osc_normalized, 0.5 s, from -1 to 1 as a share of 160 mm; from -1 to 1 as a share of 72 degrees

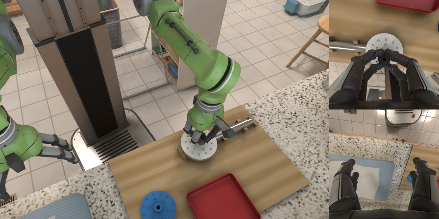R 441 -254 1043, 0 0 -100, 0 100 0, 126, tips 18 -74 147, 18 74 147, -18 74 147, -18 -74 147. L 530 144 941, 0 0 -100, -4 -100 0, 0, tips 19 8 145, 18 -8 145, -18 -7 145, -18 6 146. Camera 759 -141 1531, -50 34 -80, 56 83 1

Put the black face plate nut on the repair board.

[-0.001, -0.002, 0.000, 0.000, 0.000, 0.000, -1.00, 0.000, 0.000, 0.000, 0.000, 0.000, 0.000, 0.000, 0.000, 0.000, 0.000, 0.000, 0.000, -0.001, 0.001, 0.004, -0.001, -0.001, 0.106, 1.00, 0.000, 0.000, 0.000, 0.000, 0.000, 0.000, 0.000, 0.000, 0.000, 0.000, 0.000, 0.000]
